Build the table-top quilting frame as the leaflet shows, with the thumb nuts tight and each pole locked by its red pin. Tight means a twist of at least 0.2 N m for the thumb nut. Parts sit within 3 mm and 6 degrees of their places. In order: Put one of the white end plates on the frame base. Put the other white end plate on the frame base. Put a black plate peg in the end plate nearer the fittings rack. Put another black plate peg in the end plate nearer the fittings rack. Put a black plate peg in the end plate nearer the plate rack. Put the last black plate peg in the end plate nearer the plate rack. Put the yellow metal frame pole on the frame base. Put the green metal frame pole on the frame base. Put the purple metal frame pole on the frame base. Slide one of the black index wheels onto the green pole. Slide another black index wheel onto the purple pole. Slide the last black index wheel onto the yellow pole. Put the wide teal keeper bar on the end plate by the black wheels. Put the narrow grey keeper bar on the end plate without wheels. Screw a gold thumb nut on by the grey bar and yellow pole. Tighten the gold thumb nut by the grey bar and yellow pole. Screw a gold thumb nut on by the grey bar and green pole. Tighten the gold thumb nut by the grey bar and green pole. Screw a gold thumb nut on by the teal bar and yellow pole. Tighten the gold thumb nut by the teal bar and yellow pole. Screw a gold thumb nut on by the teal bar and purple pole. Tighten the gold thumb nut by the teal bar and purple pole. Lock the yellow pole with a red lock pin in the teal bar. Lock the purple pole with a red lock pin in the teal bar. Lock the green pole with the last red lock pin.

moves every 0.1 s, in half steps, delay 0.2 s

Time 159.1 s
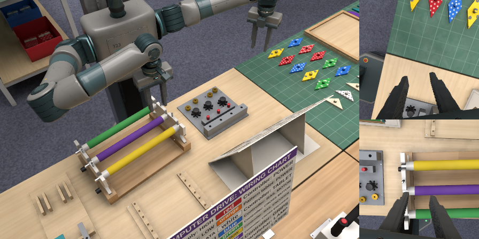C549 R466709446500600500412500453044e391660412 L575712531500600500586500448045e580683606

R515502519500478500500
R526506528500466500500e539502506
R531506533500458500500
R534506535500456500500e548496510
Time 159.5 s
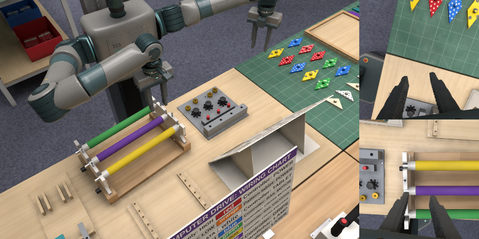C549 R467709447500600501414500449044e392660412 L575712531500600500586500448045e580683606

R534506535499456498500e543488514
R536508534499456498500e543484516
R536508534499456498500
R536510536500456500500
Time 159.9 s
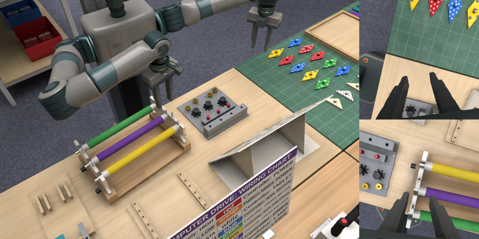C549 R473710453500600500429500430044e399659414 L575712531500600500586500448045e580682606

R537510538500456500500
R537510538500454500500
R537508538499454498500
R536508536499456498500
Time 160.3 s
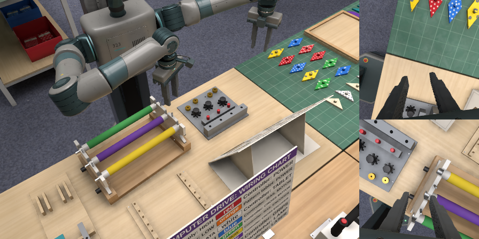C549 R480712459500600500449500414044e407659416 L575712531500600500586500448045e580682606

R536508534499456498500
R536508534500456500500
R536508536500456500500
R536510536500456500500
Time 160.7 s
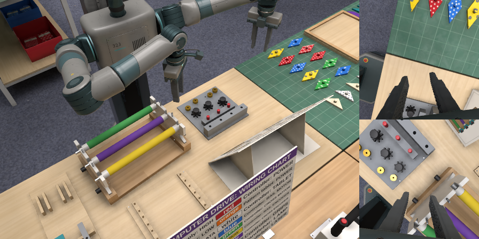C549 R486714465500600500473500404044e416661419 L575712531500600500586500448045e580682606

R534510537499454498500
R534510537499454498500
R536508536501456498500
R534514537500456500500
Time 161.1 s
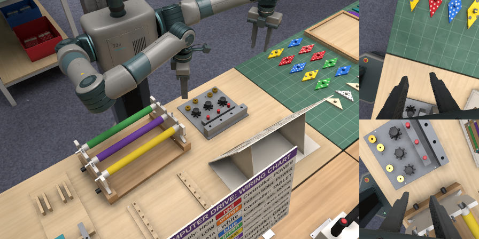C549 R493715470500600500499500400044e424663422 L575712531500600500586500448045e580682606

R532522535500458500500
R526542530500458500500
R518568522499462498500
R512588513499466498504
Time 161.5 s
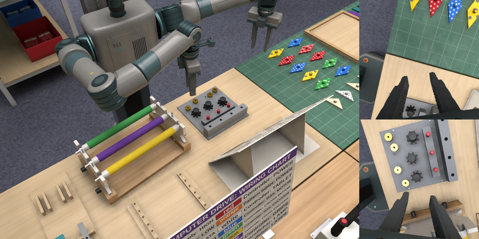C549 R499718476500600500524500403044e432666426 L575712531500600500586500448045e580682606

R508598508499468498500
R505592505502472499497
R505582505502476499500
R503564503500482500500
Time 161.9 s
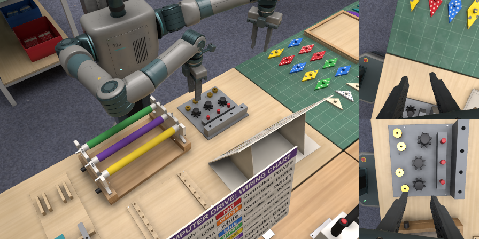C549 R502731479500600500544500410048e436675427 L575712531500600500586500448045e580682606

R501546502499486498500
R498530501
R496514501500496500500
hold
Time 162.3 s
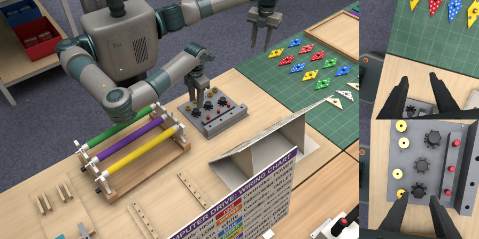C549 R503743480500600500555500416045e437683426 L575712531500600500586500448045e580682606

hold
R498498501
hold
R498500501499500498497
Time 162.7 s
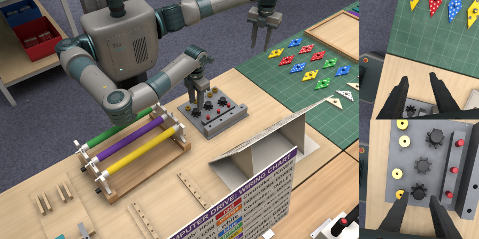C549 R503745480500600500556500417045e437684426 L575712531500600500586500448045e580682606

R496508501
R496520501500500500496
R496530499
R498534499
R498532499
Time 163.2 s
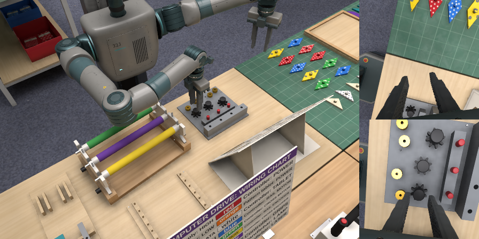C549 R503746480500600500556500417038e437685426 L575712531500600500586500448045e580682606

R496528501
R496526501
R496526501
R498524499
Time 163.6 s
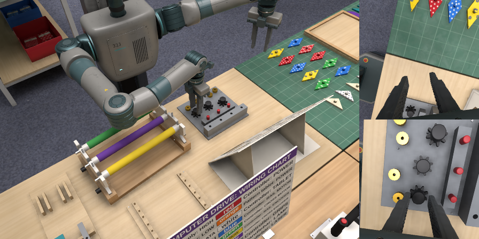C549 R503752479500600500556500417038e437689426 L575712531500600500586500448045e580682606

R498520499
R498512501
hold
hold
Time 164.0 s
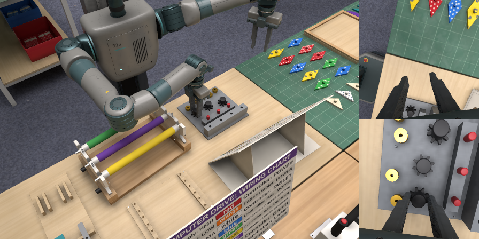C549 R503756479500600500556500417038e437691425 L575712531500600500586500448045e580682606

hold
R498504501500500500462
hold
R498504501
hold
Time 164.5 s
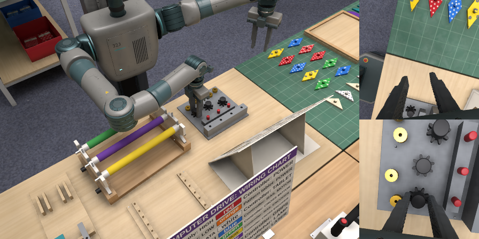C549 R503757479500600500556500417029e437692425 L575712531500600500586500448045e580682606

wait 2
R498490501
R498478501
R498466501
R496458501
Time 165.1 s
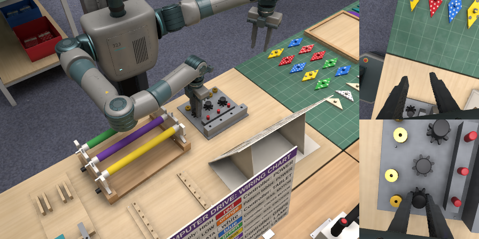C549 R503756479500600500556500417028e437692425 L575712531500600500586500448045e580682606

R494454502
R492448500
R489432497
R484416494
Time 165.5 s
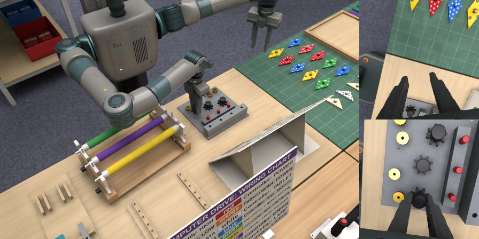C549 R502750479500600500556500417028e437688426 L575712531500600500586500448045e580682606

R481398492
R480388493
R480382493
R479382491e475400508
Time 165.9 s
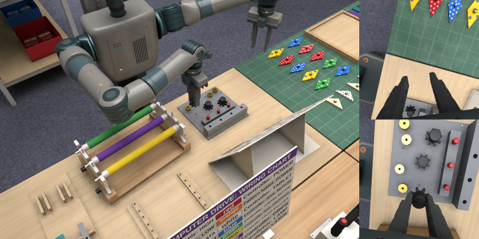C549 R500736478500600500556500417028e435680425 L575712531500600500586500448045e580682606

R479384491
R476390488
R462408483501500498500e457442495
R445432473503500495500
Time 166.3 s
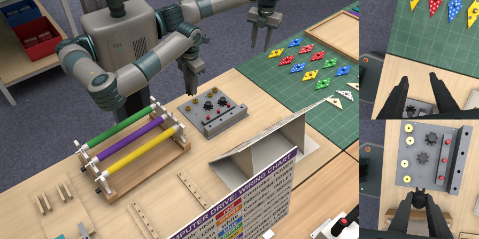C549 R497717476500600500556500417028e431665426 L575712531500600500586500448045e580682606

R426458461506500492500
R409478453508500490500
R402490447508500490500
R397494444508498490500
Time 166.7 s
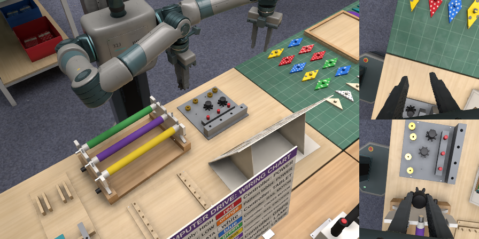C549 R489706471503600502556500417028e421658423 L575712531500600500586500448045e580682606

R397496446508498492500
R397498446508500492500
R400496448508500492500
R400494449508500490500
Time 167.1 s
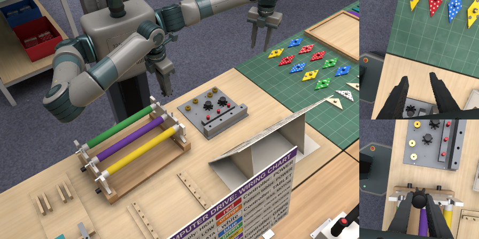C549 R472705462510599507557500418028e401662413 L575712531500600500586500448045e580682606

R400494449508500490500
R400494449510500489500e361540491
R402498447513498486500
R403500447516498481500
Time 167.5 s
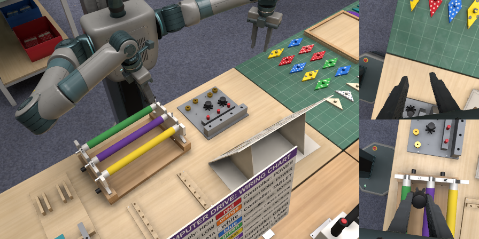C549 R456704453516598511557500418028e379669408 L575712531500600500586500448045e580683606

R405504444519498477500
R405506444520500472500
R405506444521500470500e332572544
R405506446521500470500 Le501496498
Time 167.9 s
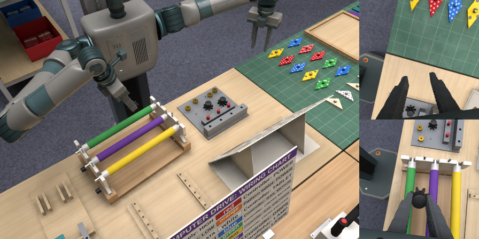C549 R441705444527594521558501418028e354678408 L575712531500600500586500448045e580683606

R404506448521498470500
R404508448521498470500
R405504446521500470500
R405504444521500470500
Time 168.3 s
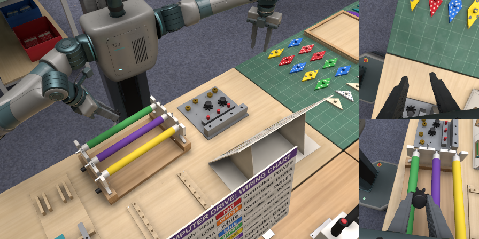C549 R425706435543584532558501419028e326690417 L575712531500600500586500448045e580683606

R407504444521500470500
R409502443521498470500
R409502443521498470500
R407502444521498470500
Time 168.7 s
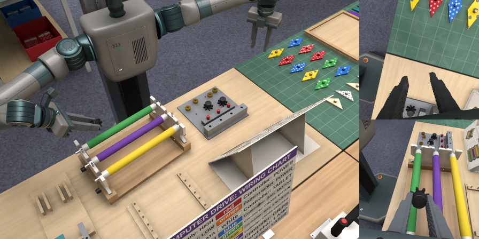C549 R410707425557571542559501419028e306696430 L575712531500600500586500448045e580683606

R407502444521500470500
R409506445523500469500
R419516449523498469500
R430530454523498469500
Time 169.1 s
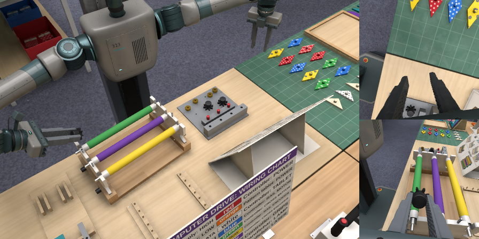C549 R395707415567554551560501420028e295697440 L575712530500600500586500448045e580683606

R444544461524498467500
R454556466524498467500
R459562471524498465500
R460562473524498467500
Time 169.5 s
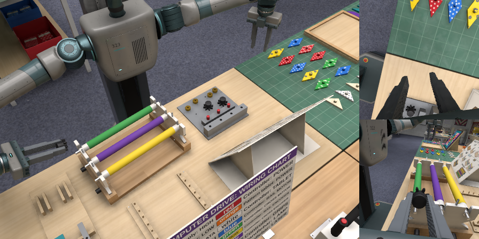C549 R383712407575532557560501420028e293699443 L575712530500600500586500448045e580683606

R465556478521498470500
R471550483518500475500
R481544492512500482500
R489538499509500487500
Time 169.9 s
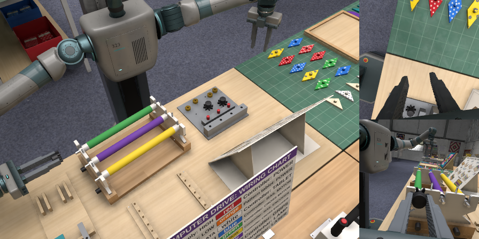C549 R377723402579510561561500421028e295707442 L575712530500600500586500448045e580683606

R497530503
R501522502503498497500
R501512502
R501506502
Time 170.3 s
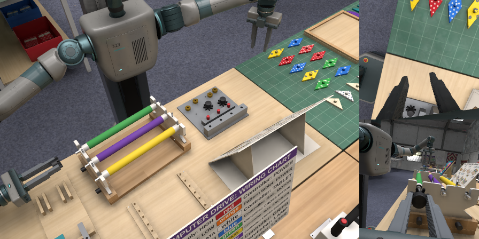C549 R375729402579501561561500421028e297712440 L575712530500600500586500448045e580683606

hold
hold
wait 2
R501498502
R501498504
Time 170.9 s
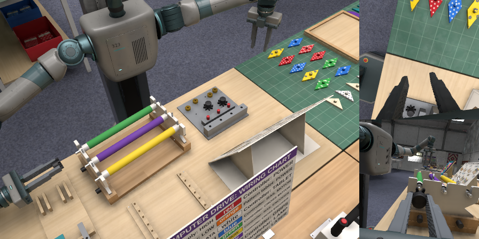C549 R375730402579500562562500421028e298713440 L575712530500600500586500448045e580683606

hold
hold
R501498502
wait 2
R508498508e498494499
R516498514
R522498521
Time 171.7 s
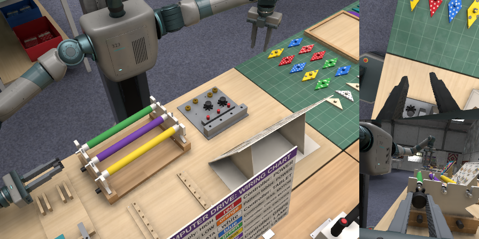C549 R375730402579500562562500421028e298713440 L575712530500600500586500448045e580683606

R524498523
R524498521
R522498519
R521498517
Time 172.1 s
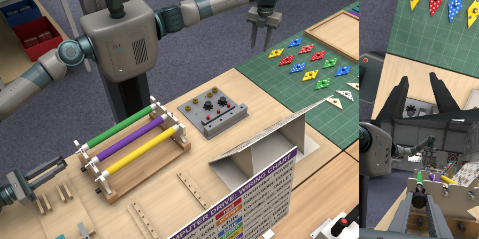C549 R379730404579500562562500421028e297712441 L575712530500600500586500448045e580683606

R519498518
R516500514
R516498514499500498500
R516498512
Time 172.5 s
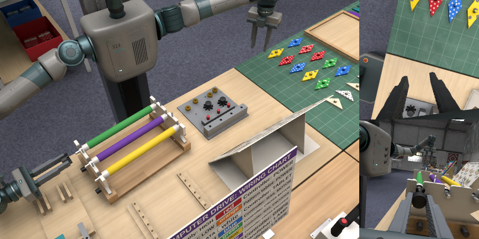C549 R382730407579500562562500421028e296711441 L575712530500600500586500448045e580683605

R516498512
hold
hold
hold
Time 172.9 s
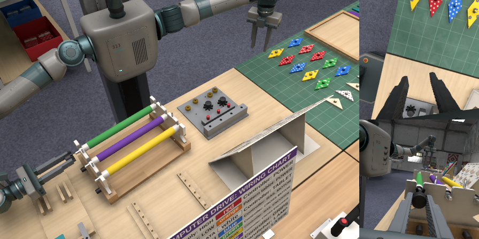C549 R385730409579500562562500421028e295711442 L575712530500600500586500448045e580683605

hold
R502498506
R502498508
R503498510
R504498509
